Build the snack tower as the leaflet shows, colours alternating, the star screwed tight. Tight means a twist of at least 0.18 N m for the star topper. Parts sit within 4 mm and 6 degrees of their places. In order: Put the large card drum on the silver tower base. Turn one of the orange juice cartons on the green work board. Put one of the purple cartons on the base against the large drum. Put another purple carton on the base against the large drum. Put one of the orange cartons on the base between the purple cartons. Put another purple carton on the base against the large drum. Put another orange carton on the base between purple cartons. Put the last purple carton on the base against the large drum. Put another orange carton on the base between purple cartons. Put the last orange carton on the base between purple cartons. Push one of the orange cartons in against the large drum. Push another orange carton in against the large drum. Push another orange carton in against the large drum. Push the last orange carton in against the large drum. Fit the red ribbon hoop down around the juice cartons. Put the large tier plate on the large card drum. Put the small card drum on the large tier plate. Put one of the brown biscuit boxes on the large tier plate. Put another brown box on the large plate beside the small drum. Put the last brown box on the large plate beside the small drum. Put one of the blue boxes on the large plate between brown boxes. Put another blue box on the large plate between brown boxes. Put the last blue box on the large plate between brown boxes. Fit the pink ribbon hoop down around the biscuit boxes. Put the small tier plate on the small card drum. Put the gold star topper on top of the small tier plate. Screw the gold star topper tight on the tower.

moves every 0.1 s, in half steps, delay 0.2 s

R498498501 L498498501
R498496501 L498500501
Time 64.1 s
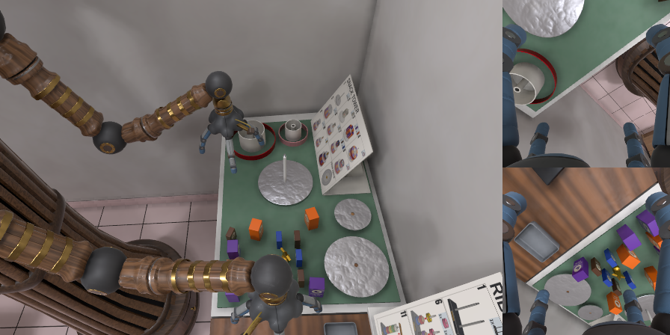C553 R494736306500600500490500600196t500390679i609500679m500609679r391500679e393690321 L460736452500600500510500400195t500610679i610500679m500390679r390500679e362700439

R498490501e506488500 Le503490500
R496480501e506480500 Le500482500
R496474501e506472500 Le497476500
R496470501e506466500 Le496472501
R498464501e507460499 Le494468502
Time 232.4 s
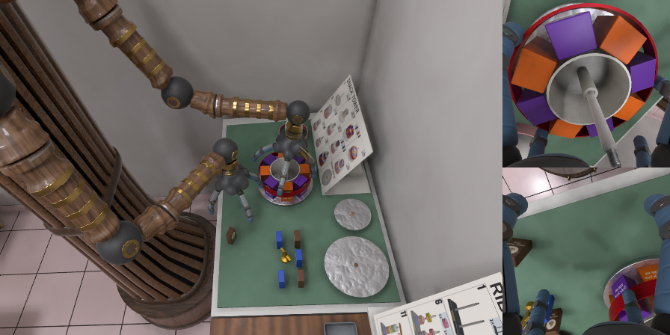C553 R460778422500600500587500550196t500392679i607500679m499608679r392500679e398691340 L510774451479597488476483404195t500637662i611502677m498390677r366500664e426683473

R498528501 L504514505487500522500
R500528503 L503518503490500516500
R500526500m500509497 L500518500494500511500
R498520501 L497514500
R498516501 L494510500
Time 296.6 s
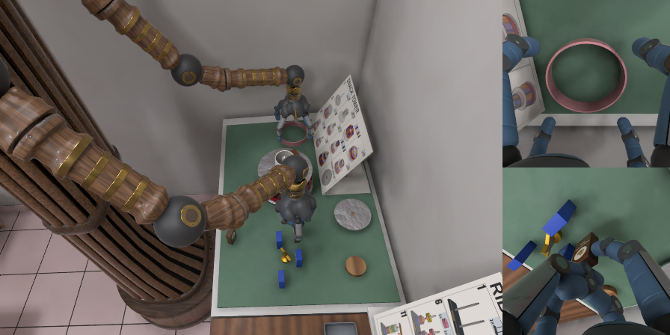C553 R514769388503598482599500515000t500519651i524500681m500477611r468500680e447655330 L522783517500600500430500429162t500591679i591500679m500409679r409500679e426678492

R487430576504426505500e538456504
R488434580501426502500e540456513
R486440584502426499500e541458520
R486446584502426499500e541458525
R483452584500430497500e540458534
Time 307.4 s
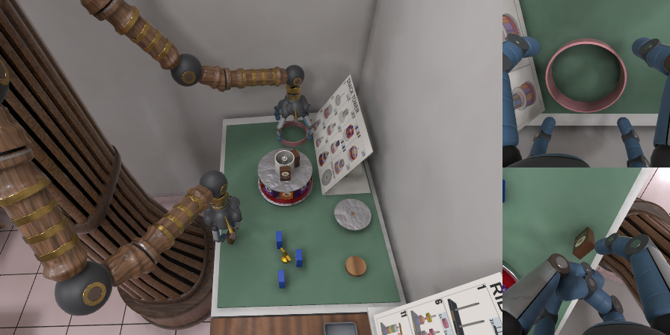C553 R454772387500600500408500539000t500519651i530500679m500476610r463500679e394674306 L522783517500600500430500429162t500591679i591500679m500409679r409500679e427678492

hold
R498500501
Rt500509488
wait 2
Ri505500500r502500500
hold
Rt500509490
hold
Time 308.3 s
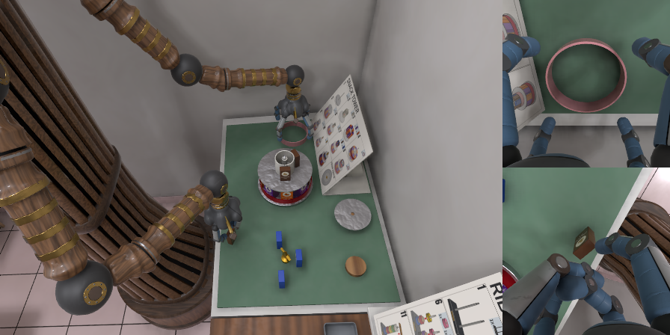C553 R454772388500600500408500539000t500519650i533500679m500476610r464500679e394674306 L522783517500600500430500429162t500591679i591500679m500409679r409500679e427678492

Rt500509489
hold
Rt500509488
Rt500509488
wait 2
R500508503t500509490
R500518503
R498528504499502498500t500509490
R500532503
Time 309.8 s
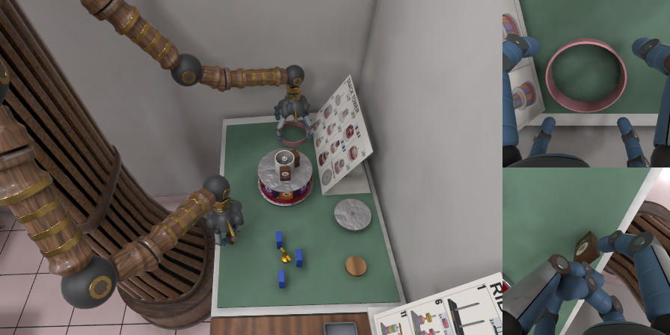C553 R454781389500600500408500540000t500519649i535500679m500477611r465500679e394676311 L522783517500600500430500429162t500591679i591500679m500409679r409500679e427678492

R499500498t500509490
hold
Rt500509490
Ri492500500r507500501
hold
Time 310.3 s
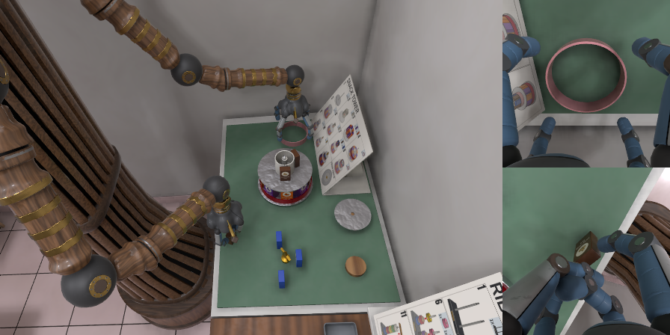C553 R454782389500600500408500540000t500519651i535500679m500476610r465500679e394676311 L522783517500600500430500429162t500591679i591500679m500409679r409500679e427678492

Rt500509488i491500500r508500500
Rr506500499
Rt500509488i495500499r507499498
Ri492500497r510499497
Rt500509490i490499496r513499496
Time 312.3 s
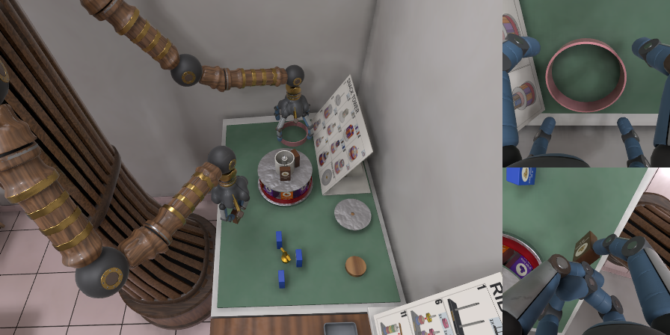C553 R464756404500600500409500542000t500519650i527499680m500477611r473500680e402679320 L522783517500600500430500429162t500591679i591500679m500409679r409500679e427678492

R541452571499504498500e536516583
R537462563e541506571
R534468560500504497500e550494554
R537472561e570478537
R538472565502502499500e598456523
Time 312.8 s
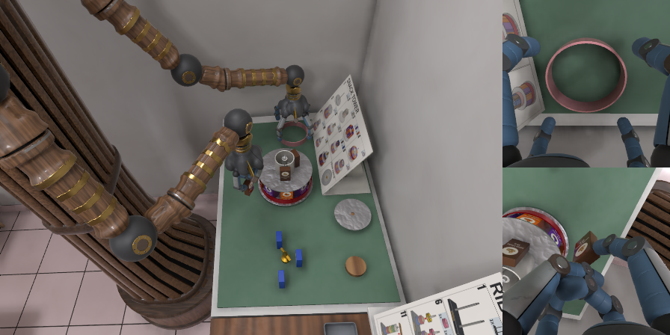C553 R476743422500600499411500546000t500519651i527499680m500476610r473500680e414681340 L522783517500600500430500429162t500591679i591500679m500409679r409500679e426678492

R541470568502504499500e612438519
R545468572e605436535
R550470581502504499500e585448561
R550478584504504499500e566458572
R545490575
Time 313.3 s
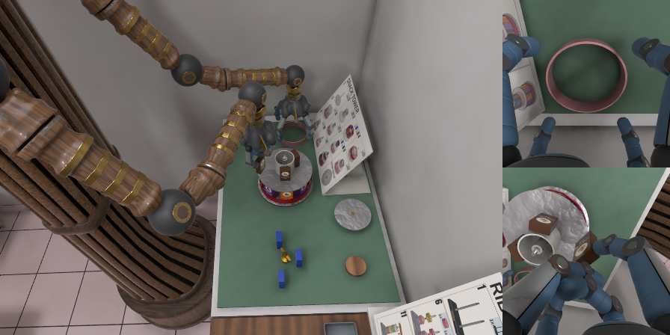C553 R489736442500600498412501548000t500519650i527499680m500477611r473500680e440667351 L522783517500600500430500429162t500591679i591500679m500409679r409500679e426678492

R536498556503502497500
R522502534
R512500516
R503500503
hold
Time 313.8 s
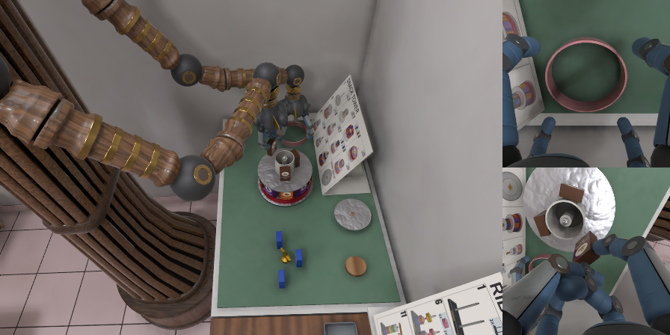C553 R497735457500600499413501550000t500519651i527499680m500476610r473500680e449660364 L522783517500600500430500429162t500591679i591500679m500409679r409500679e426678492

hold
hold
hold
hold
hold
R498498494
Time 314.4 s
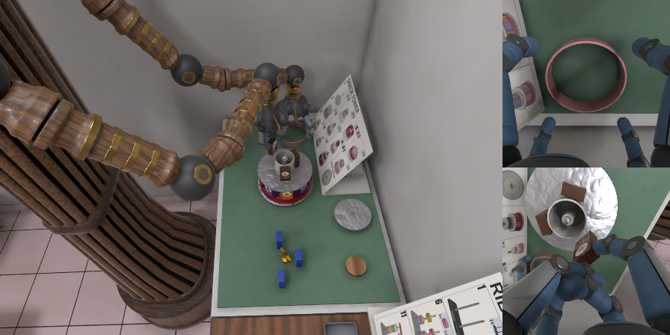C553 R497735457501600500413501550000t500519650i527499680m500477610r473500680e449661364 L522783517500600500430500429162t500591679i591500679m500409679r409500679e426678492

hold
hold
hold
R497512500
R496526501500502500500
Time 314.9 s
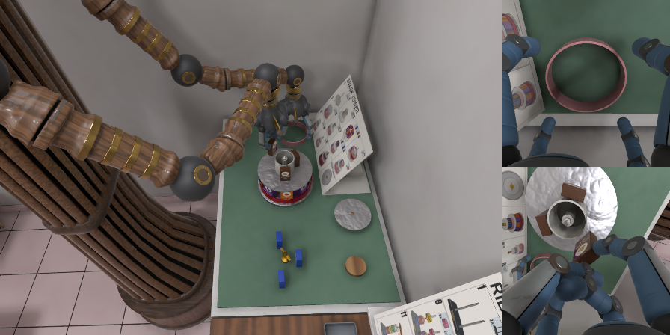C553 R497735456501600500413501550000t500519650i527499680m500477611r473500680e448661363 L522783517500600500430500429162t500591679i591500679m500409679r409500679e426678492

R496546501
R499562498500502497500
R502562496
R502552493
R500538494
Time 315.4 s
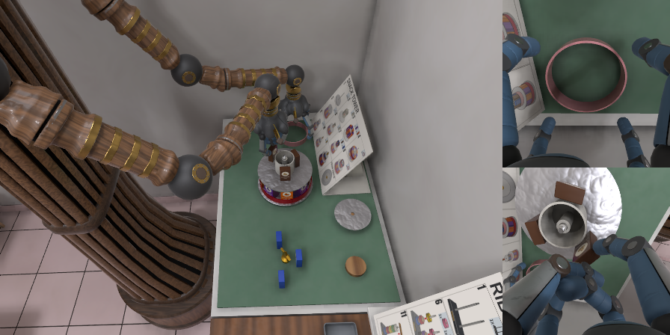C553 R498749457501600499414501551000t500519651i527499680m500477610r473500680e446663367 L522783517500600500430500429162t500591679i591500679m500409679r409500679e426678492

R499524498
R499510498
R499504498
hold
R497500497
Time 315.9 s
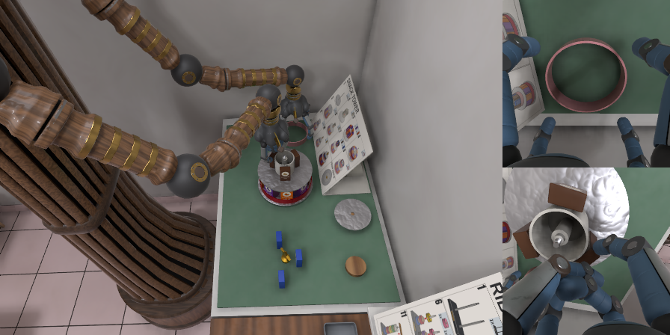C553 R498755456501600500414501551000t500519650i527499680m500477611r473500680e444664368 L522783517500600500430500429162t500591679i591500679m500409679r409500679e426678492

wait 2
R499498498
R497494497
hold
R496496495
R495500497
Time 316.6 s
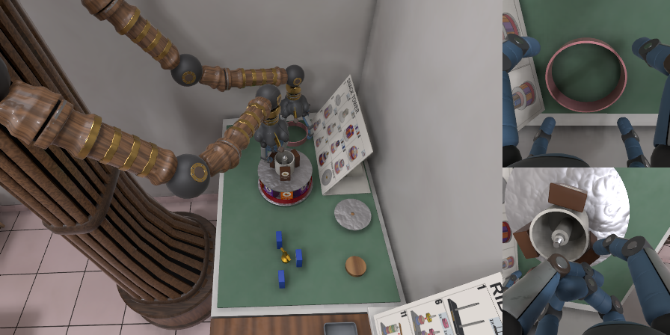C553 R498755456502600500414501551000t500519651i527499680m500476610r473500680e444665368 L522783517500600500430500429162t500591679i591500679m500409679r409500679e426678492

hold
R497502497
hold
hold
Rt500509489i506500500r494500500
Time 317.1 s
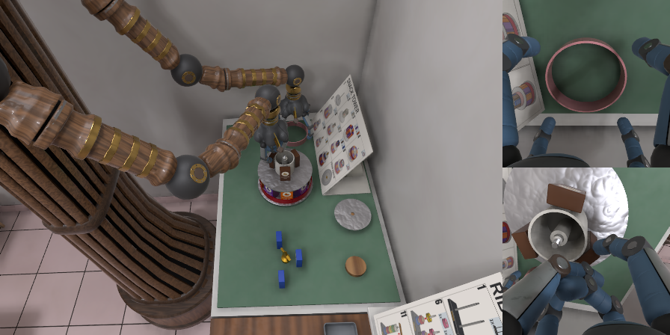C553 R498755456502600500414501551000t500519651i527499680m500477610r473500680e444665367 L522783517500600500430500429162t500591679i591500679m500409679r409500679e426678492

Ri507500499r493500499
Ri507500499r493500499
Ri507500500r493500500
Ri502500500r497500500
Rt500509488r499500500
hold
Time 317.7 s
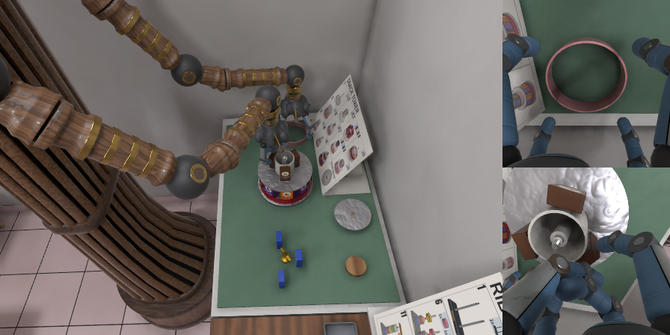C553 R498755456501600500414501551000t500519650i535499679m500477610r465500679e444665368 L522783517500600500430500429162t500591679i591500679m500409679r409500679e426678492

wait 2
R497494497
R497486497t500508490
R498466494
R497450484
R496448450500494500500e505494451
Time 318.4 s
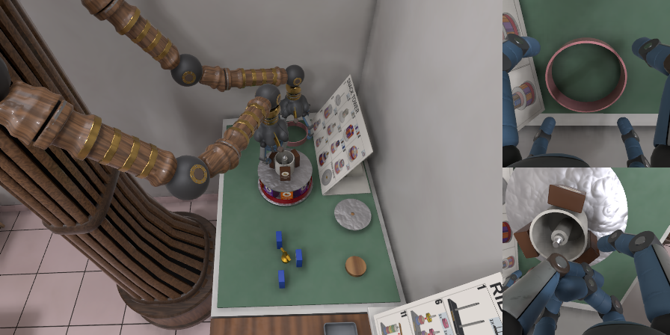C553 R498752456502600500414501551000t500519650i535499679m500476610r465500679e444665366 L522783517500600500430500429162t500591679i591500679m500409679r409500679e426678492

R497456412498486501500t500509488
R500474385498480501500
R500496375500478503500
R498504374500478503500
R497506378498478501500t500509490
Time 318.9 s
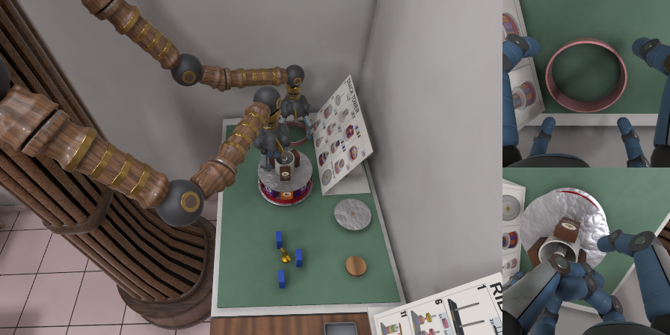C553 R498743432502600500408502539000t500520648i535499679m500476610r465500679e439666344 L522783517500600500430500429162t500591679i591500679m500409679r409500679e426678492

R498512379497478503500t500509490e473492417
R501520380497476503500t500509490e477486422
R501534382498476501500e472488429
R499548389500478503500t500509489
R496568408500480503500t500509488
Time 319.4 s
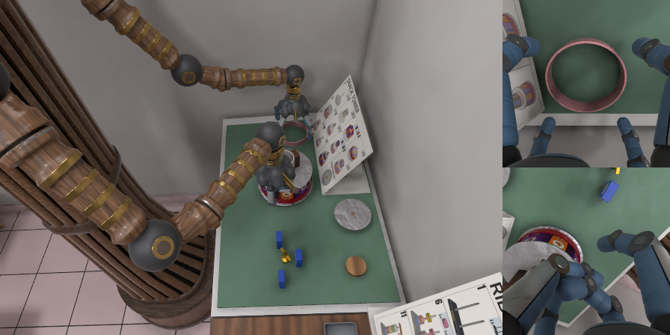C553 R498748400502600500402502518000t500519650i535499679m500476610r465500679e429666321 L522783517500600500430500429162t500591679i591500679m500409679r409500679e426678492

R495580430498482501500
R496578459498484501500
R497564479500488500500
R496546493499494498500
R497528497499496498500t500508490
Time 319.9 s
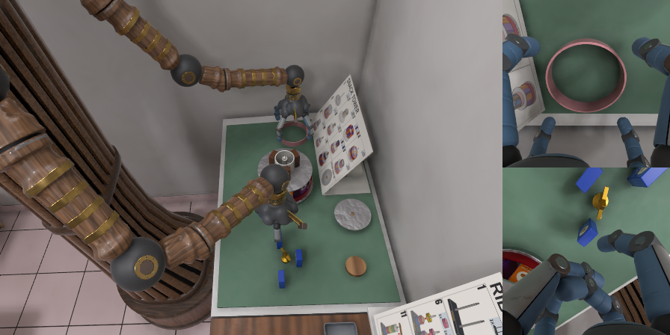C553 R498768383500600500400500501000t500520649i535499679m500476610r465500679e424666316 L522783517500600500430500429162t500591679i591500679m500409679r409500679e426678492

R497510500
R497500500t500509490
hold
Rt500509488
hold
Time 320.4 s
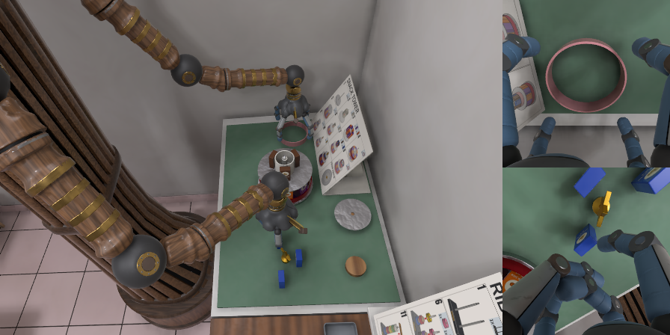C553 R498772382500600500400500499000t500520649i535499679m500476610r465500679e424667317 L522783517500600500430500429162t500591679i591500679m500409679r409500679e426678492

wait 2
R497498503t500508490
hold
Rt500509491
Rt500509490
hold
R497504500t500509488
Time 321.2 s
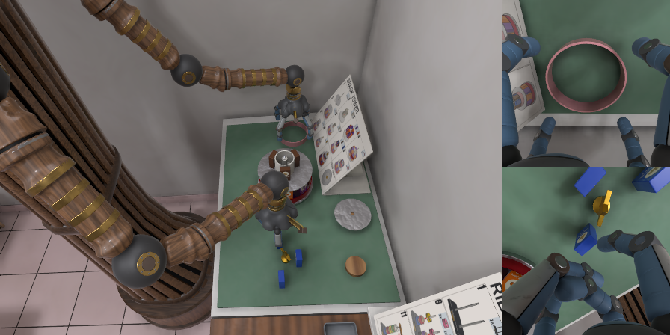C553 R498772383500600500400500499000t500519650i535499679m500476610r465500679e424667317 L522783517500600500430500429162t500591679i591500679m500409679r409500679e426678492

R497514500
R497524500
R499532498
R500532497t500508490
R499524498
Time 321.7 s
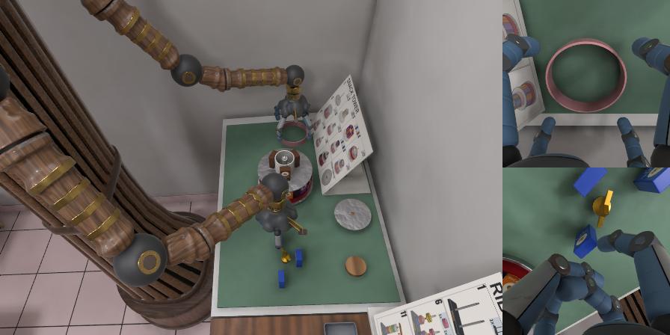C553 R498776383500600500400500499000t500520649i535499679m500476610r465500679e424668319 L522783517500600500430500429162t500591679i591500679m500409679r409500679e426678492

R497514500t500509490
R497508500
hold
R497500500t500509488
hold
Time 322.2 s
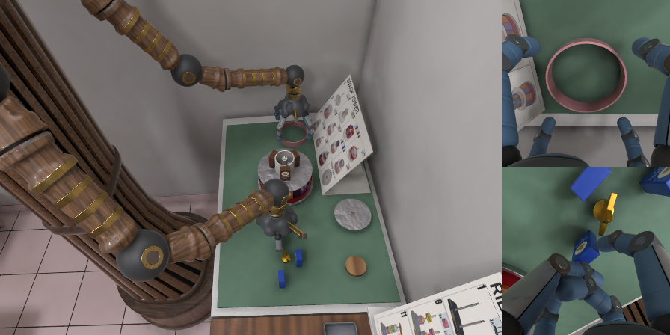C553 R498782383500600500400500499000t500519650i535499679m500476610r465500679e424669321 L522783517500600500430500429162t500591679i591500679m500409679r409500679e426678492

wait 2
Rt500508490i492501500r507500501
hold
Rt500508490r508500500
Rt500509490i497500500r509500499
Rr510500498
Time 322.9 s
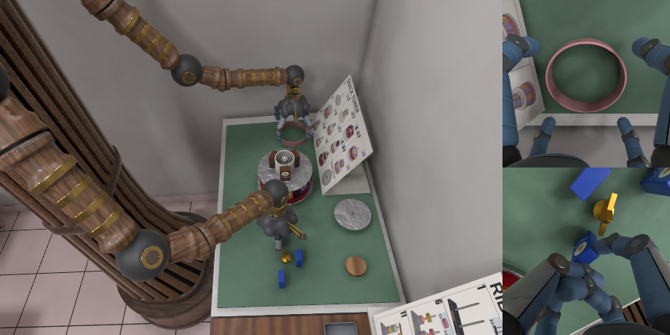C553 R498782382500600500400500499000t500519650i529500679m500476609r471500680e424669321 L522783517500600500430500429162t500591679i591500679m500409679r409500679e426678492

Rt500509488i496499499r511501497
Ri494499497r513501495
Ri491499495r515501493
Ri488499494r515500492
Rt500508490i484500493
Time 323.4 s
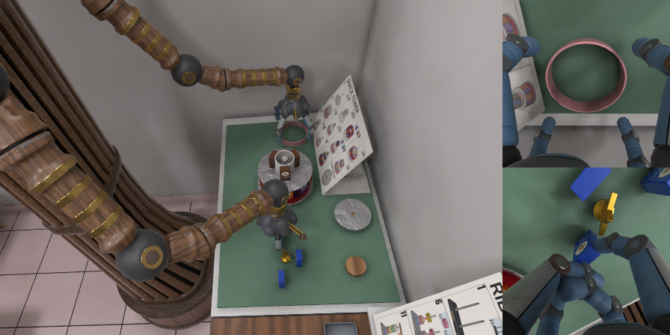C553 R498782383500600500400500499000t500520648i531499680m500476610r476501680e424669321 L522783517500600500430500429162t500591679i591500679m500409679r409500679e426678492

hold
hold
R497494500
R497486500
R498468501
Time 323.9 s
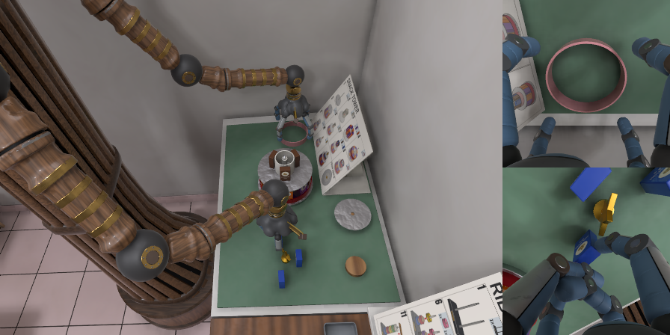C553 R498781383500600500400500499000t500519649i531499680m500476610r477501680e424669321 L522783517500600500430500429162t500591679i591500679m500409679r409500679e426678492

R498450507
R496426525500494500500
R496408546500486500500
R494408566500478500500
R495416582500476503500
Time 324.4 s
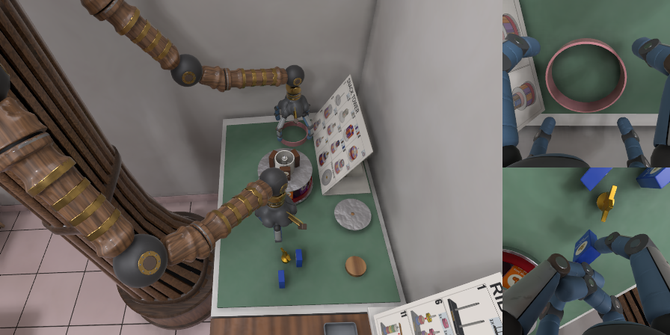C553 R497765388501600500400501494000t500519649i531499680m500476610r477501680e426665317 L522783517500600500430500429162t500591679i591500679m500409679r409500679e426678492

R495426595500474503500
R496434602498472501500
R496440605500472500500
R496444607501474502500
R493450604501476502500
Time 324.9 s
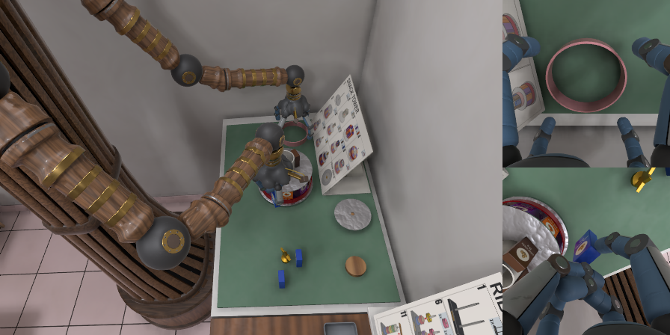C553 R497745414501600500405500470000t500519648i531499680m500476610r477501680e441659327 L522783517500600500430500429162t500591679i591500679m500409679r409500679e426678492

R491458599500478500500
R493470583502482499500
R493480568503486500500
R493488543503492500500
R496492525502496499500
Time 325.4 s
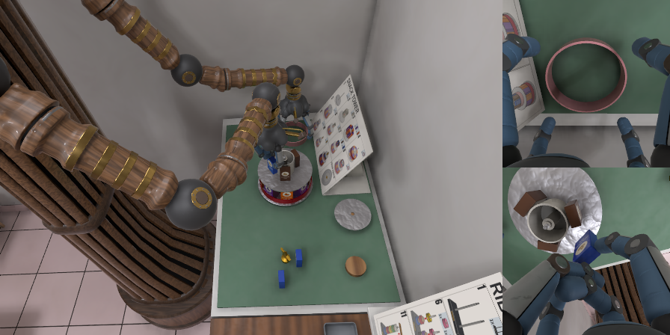C553 R495736439500600500412500452000t500519649i531499680m500476609r477501680e453653344 L522783517500600500430500429162t500591679i591500679m500409679r409500679e426678492

R497496508
hold
hold
hold
hold
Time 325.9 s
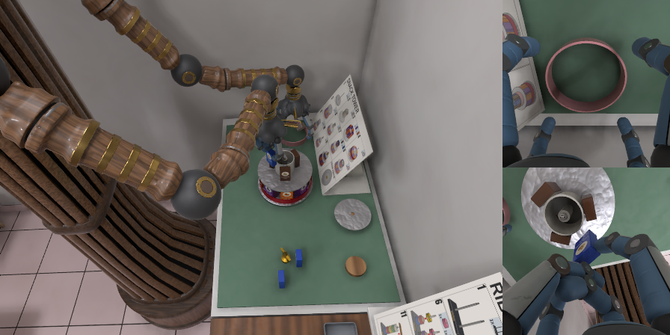C553 R495735443500600500413500450000t500519648i531499680m500476610r477501680e454653347 L522783517500600500430500429162t500591679i591500679m500409679r409500679e426678492

R497500497
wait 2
R497498497
hold
R497500497
R497510500
R497524500499504498500
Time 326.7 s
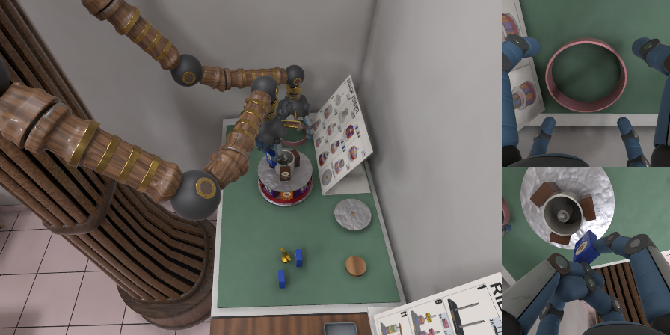C553 R495735442500600500413500450000t500519648i531499680m500476610r477501680e454653347 L522783517500600500430500429162t500591679i591500679m500409679r409500679e426678492

R497546500497508497500
R496564498499508496500
R495564497499504496500
R496552498500502497500
R499536498
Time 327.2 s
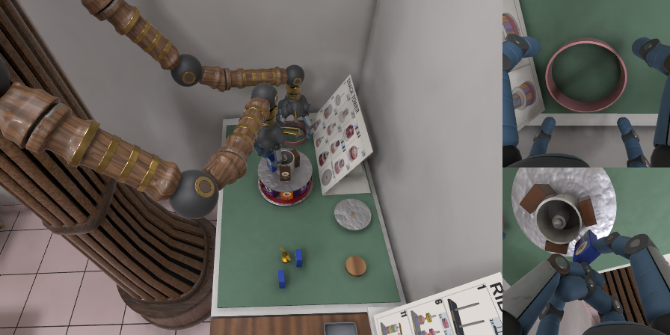C553 R494747442501600499411501455000t500519649i531499680m500476609r477501680e450657350 L522783517500600500430500429162t500591679i591500679m500409679r409500679e426678492

R499524498
R499512498
R499504498
R499500498
hold
